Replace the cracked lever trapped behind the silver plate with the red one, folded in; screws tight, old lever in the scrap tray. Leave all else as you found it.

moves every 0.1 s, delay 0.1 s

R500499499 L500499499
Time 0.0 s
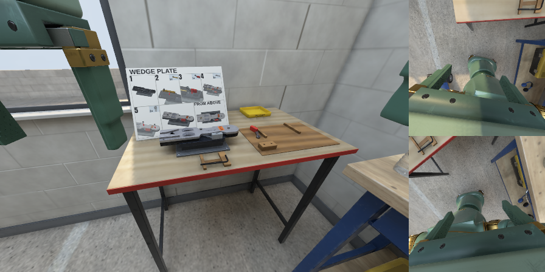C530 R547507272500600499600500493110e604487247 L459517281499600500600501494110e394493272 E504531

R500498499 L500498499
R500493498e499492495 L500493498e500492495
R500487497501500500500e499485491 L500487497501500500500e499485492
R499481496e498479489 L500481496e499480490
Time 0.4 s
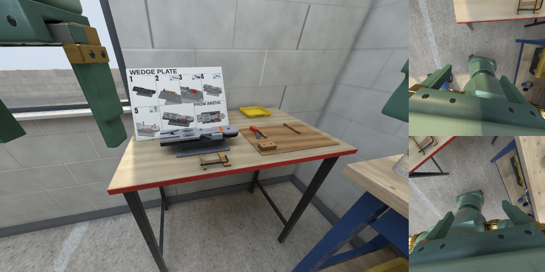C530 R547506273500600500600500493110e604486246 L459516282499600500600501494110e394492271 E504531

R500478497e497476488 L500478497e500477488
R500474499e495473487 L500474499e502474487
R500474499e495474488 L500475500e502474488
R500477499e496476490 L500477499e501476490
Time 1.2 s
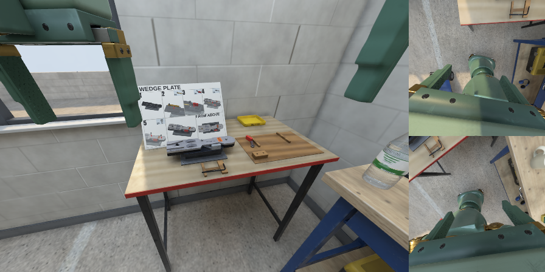C530 R548506283500600500600500493110e601482245 L460516292499600500600501494110e396490273 E504531

R500475495502500500500e496472484 L500477500e502475491
R500473491503500500500e498474484 L500478500e502476491
R499471488503500500500e498475485 L500477500e502476492
R499472489503500500500e498475486 L500478500e502477493
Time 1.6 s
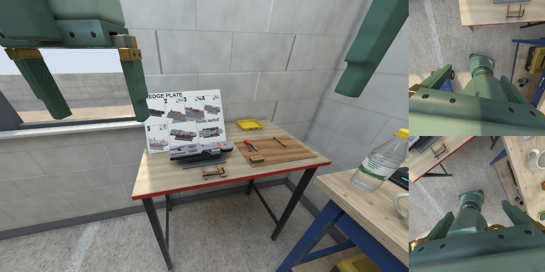C530 R548505285500600503600501493110e600480243 L460516297499600500600501494110e398490274 E504531

R499472489502500499500e499476487 L500479500e502477493
R499472488502500499500e499476487 L500479501e502476492
R499471488503500500500e499475486 L500477501e502475492
R500472489e499476486 L500478500e503477493
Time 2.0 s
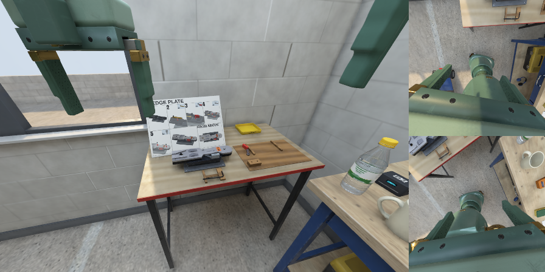C530 R548502284500600507600500493110e600479242 L460516302499600500600501494110e399489276 E504531

R500475491502500500500e500477489 L500481500500500500500e502478495
R500482493e501481493 L500487501e500482497
R499489496e501488496 L500493502e500489498
L500497501500500500500
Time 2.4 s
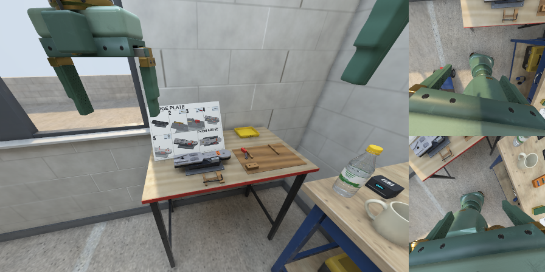C530 R548503285500600509600501493110e600479242 L461519306499600500600501494110e399490278 E504531

R500499500
L500499500
R500499499501500500500
hold
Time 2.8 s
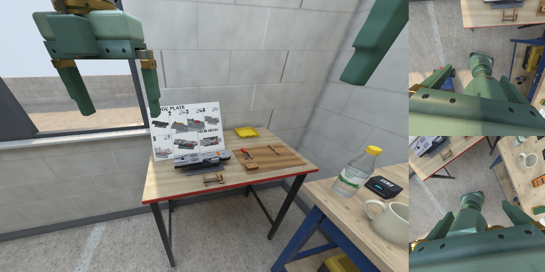C530 R548502285500600509600501493110e600479241 L461519306499600500600501494110e400489277 E504531

R500499499
L501500499
L503501499499500498500
L505502499499500497500e499501501
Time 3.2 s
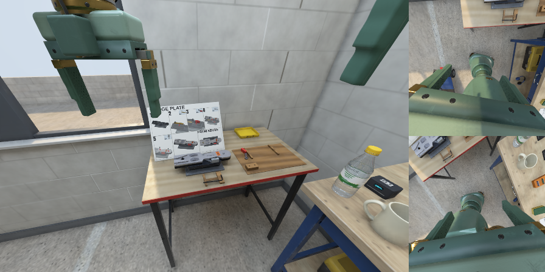C530 R548502285500600510600501493110e600479241 L461519306500600499600500494110e400490278 E504531

L507503499499500496500e499501500
L510504499498500494500e498502501
L513506498497499492500e498504503
L516506497496498490500e497505503
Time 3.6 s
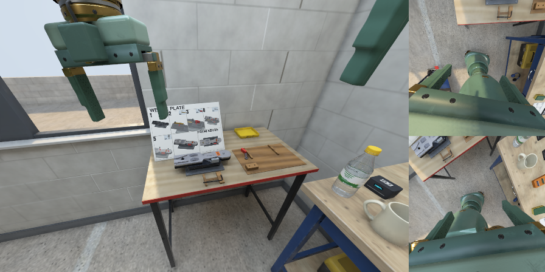C530 R548503285500600510600501493110e600479241 L466521306508600496599491494110e399491279 E504531

L520506495495498488500e497506504
L523504494493497486500e497507504
L526503492491495484500e496508504
L530501491490493483500e495509505
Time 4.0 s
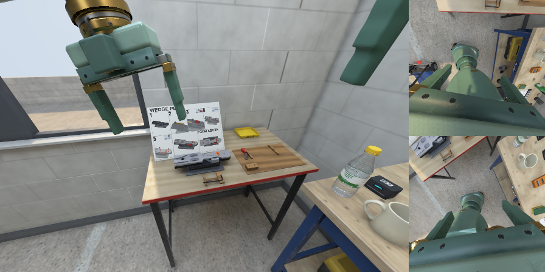C530 R548502285500600510600501493110e600479241 L476523303528595487596472501110e398493280 E504531

L533497490487491481500e495509505
L535492489484489479500e495510505
L536486490481486477500e493512505
L536481492477483477500e493512505
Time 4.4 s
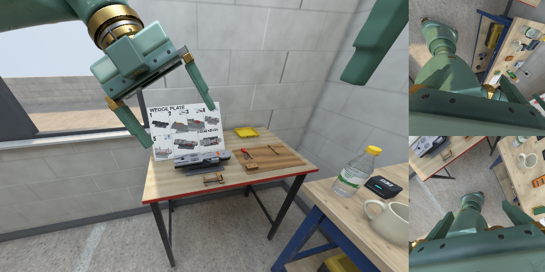C530 R548502285500600510600501493110e600479241 L491520299557578474582448526110e396498282 E504531

L535475495473481476500e493513505
L533469501469479476500e493514505
L528466509464477477500e492514504
L523464518460476478500e493515505
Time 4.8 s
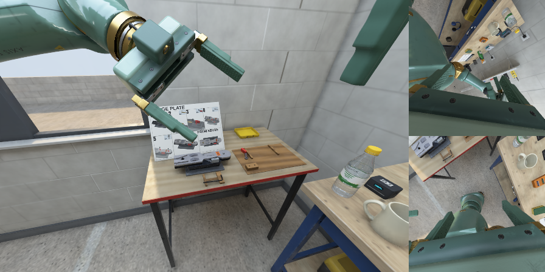C530 R548502285500600510600501493110e600479241 L505508299587540470548449571110e394503284 E504531

L517466528457475479500e493516505
L510470539453473480500e492516504
L502478548450473481500e492517504
L495490555448473482500e492516503
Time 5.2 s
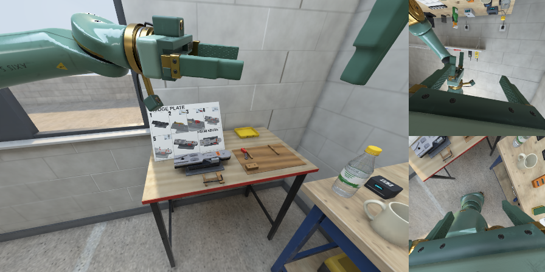C530 R548502285500600510600501493110e600479241 L510496315600499494506504600110e391509286 E504531

L488505560447472484500
L482520561446471486500
L477534558445472488500
L471548552446472490500e493515501
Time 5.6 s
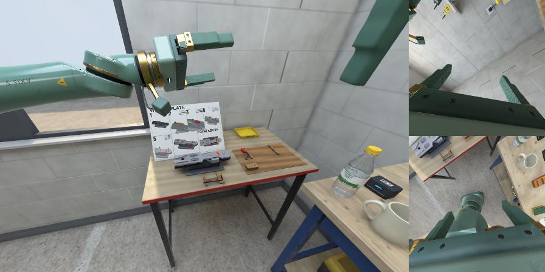C530 R548502285500600510600501493110e600479241 L503503341591493540478576562110e388514287 E504531

L467558542450471492500
L465565531453472496500e494515501
L463569519456473499500e496510500
L463571506458474502500e496510500
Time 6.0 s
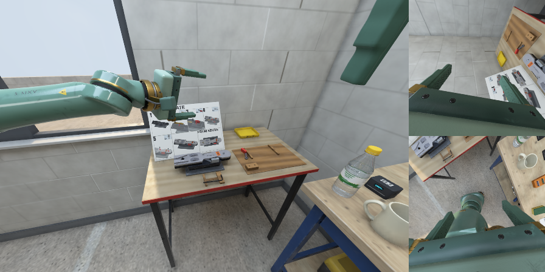C530 R548502285500600510600501493110e600479241 L489531355568527568475596487110e385521287 E504531

L462570494460476504500e497510500
L463568483462478506500e496511500
L464562474465480508500e497509500
L466554468468483509500e498509500
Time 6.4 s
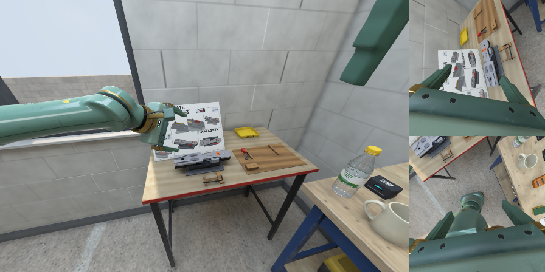C530 R548503285500600510600501493110e600479241 L473560349543568559483570431110e383526287 E504531

L468547465470485510500e498508500
L470539463473488511500e498509500
L472531463476490511500e497507499
L474525465479492511500e499506500
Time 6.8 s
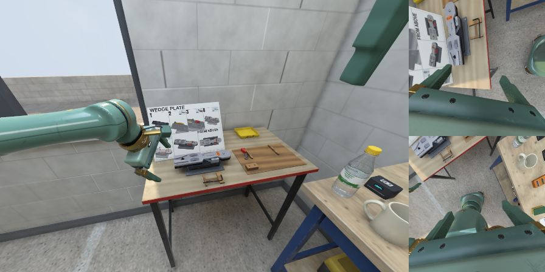C530 R548503285500600510600501493110e600479241 L460578334522592533491536407110e381530286 E504531

L477520468481494511500e500505501
L480514472484497510500e500506501
L483510476487498508500e499505500
L486507480490499507500e500502500
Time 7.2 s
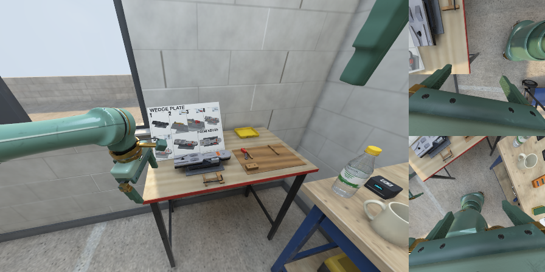C530 R548502285500600510600501493110e600479241 L450584322508599511494512401110e381532286 E504531

L488504484492500506500e500502500
L491503488494500505500e499503500
L494502491495500503500e501502501
L497501495497500502500
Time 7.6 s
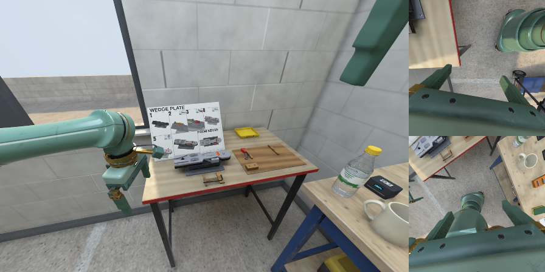C530 R548502285500600510600501493110e600479241 L446586316501600502494502400110e380534286 E504531

hold
hold
hold
hold
R499505501500508500460e502504508 L500499500500500500478
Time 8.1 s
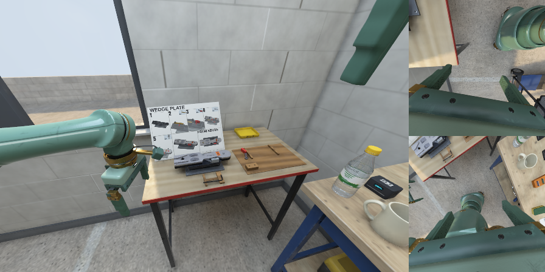C530 R548502285500600510600501493110e600479241 L446586316500600501494501400110e380533286 E504531

R497512503499517501460e505510517
R495520507499529503460e508516526
R494527509499541504460e508518526
R493531510499548505464 L500500499
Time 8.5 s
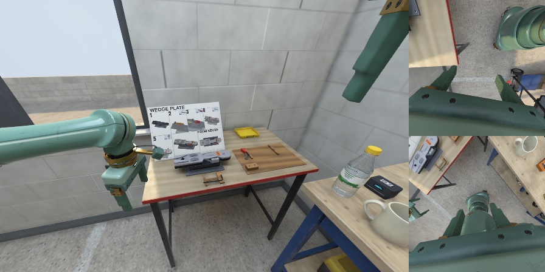C530 R546511287501600508588503453030e603485251 L446586316500600501494501400088e380533286 E504531

R491532510499551505500
R491532510499551504500
R491533510500552504500
R491533510500552504500
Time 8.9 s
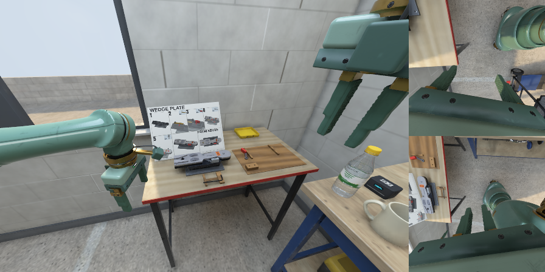C530 R542525292501600507530506405022e604492260 L446586316500600501493501400088e380533286 E504531

R492533509500552504500
R491534509499552504500
R491534510499552503500
R491533511500552503500
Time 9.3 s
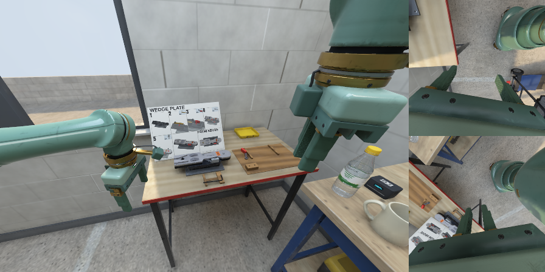C530 R538540296501600505454505411022e603499268 L446586316500600501494501400088e380533286 E504531

R490533511500552503500e496515516
R491534510500552503500
R491534510500552502500
R491534510500552502500
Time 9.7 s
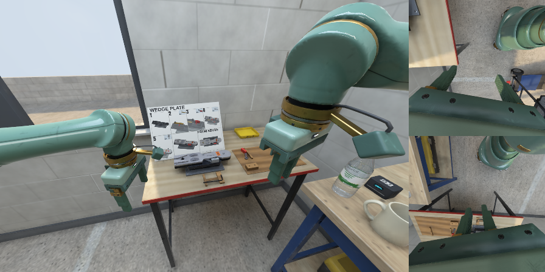C530 R533555301501600504405502469022e601507276 L446586316500600501494501400088e380533286 E504531

R491534510500551502500
R491534510500551502500
R491534511499552502500
R491534510499552501500
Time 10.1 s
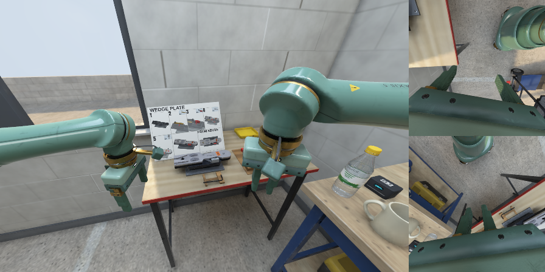C530 R529570306501600502411500545022e598517283 L446586316500600501494501400088e380533286 E504531

R492534510500552501500
R493534510500552501500
R493533510500551501500
R493531511500550500500
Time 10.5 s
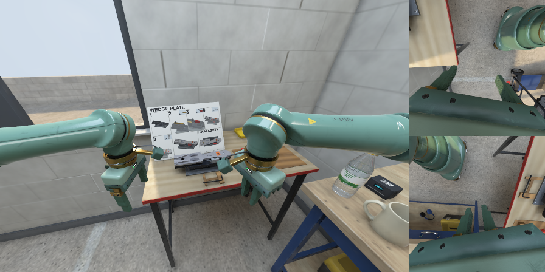C530 R526586311501600501468500595022e595529289 L446586316500600501494501400088e380533286 E504531

R492529510500546500500
R494523507500535500500
R497515504500523500500
R499506502500511501500
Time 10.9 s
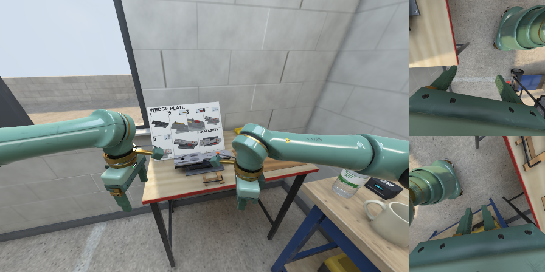C530 R523596315501600499521500598022e592538291 L446586316500600501493501400088e380533286 E504531

hold
R500500500500500500500
hold
hold
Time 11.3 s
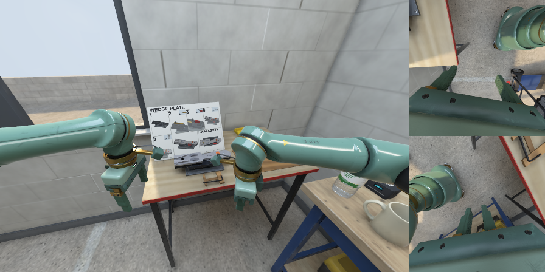C530 R523596315501600499523501597022e592539291 L446586316500600501494501400088e380533286 E504531

hold
hold
hold
hold
R500499499
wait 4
B502499501
B504498502
B506498503
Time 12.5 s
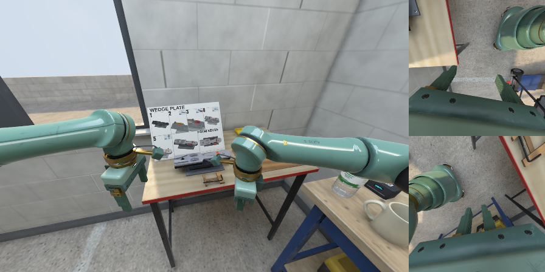C530 R523596315501600499523501597022e592538292 L446586316500600501494501400088e381533286 E504531

B508497504
B510496506
B512495507
B514494507
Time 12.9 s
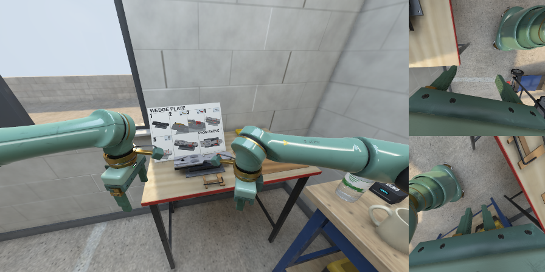C530 R523596315501600499523501597022e592538293 L446586316500600501494501400088e381533286 E504531

B516493508
B518493509
B520493510
B521492511
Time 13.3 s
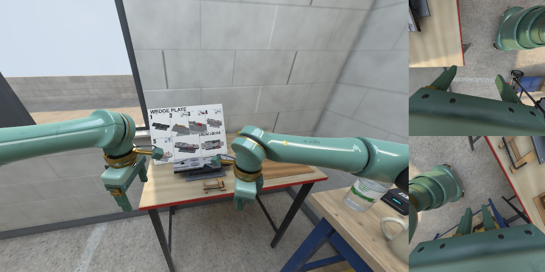C530 R523596315501600499523501597022e592538293 L446586316500600501494501400088e380533286 E504531

B522491512
B523491513
B524490513
B525490513
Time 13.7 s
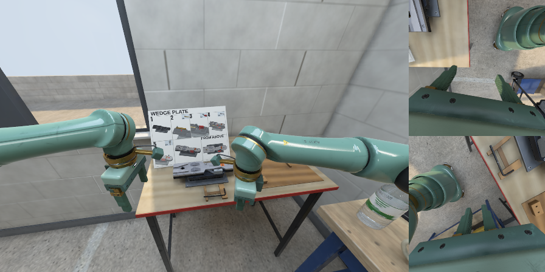C530 R523596315501600499523501597022e592538293 L446586316500600501494501400088e381533286 E504531

B526490513
B527490514
B527489515
B527489514
